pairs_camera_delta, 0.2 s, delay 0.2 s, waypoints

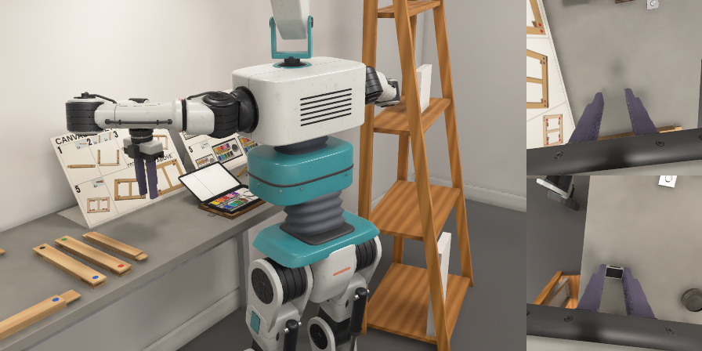R 129 5 2027, 4 93 35, -78 -19 59, 29. L -347 52 1697, 3 93 36, 76 21 -61, 38. Base. Camera 745, -4 -93 -35

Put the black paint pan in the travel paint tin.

R: position x=-1 y=-19 z=-7 rotation rx=+0.1 ry=+0.5 rz=+0.2 grip=-4 | L: position x=+0 y=+0 z=+1 rotation rx=+0.0 ry=+0.6 rz=+0.2 | base forward=+0 left=+0 turn_left=+0.0
